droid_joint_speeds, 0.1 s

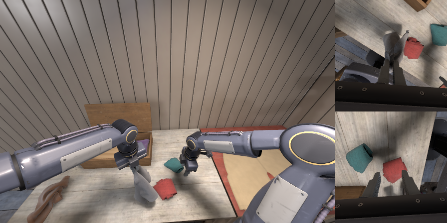R joints 5 21 23 118 -26 49 -57, 377 -123 201, 0 15 -99, -100 -3 0, 44. L joints -22 8 8 112 -20 72 -113, 339 116 313, 1 0 -100, 48 -88 0, 7. Torso joints 563. Base. Camera 61 -7 796, 83 -6 -56, -8 -100 0

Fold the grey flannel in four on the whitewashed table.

[-0.15, 0.11, -0.07, -0.06, -0.21, 0.06, 0.22, 0.60, 0.17, 0.00, -0.09, 0.27, -0.05, -0.34, -0.23, 0.96, 0.000, 0.000, 0.000, 0.00]
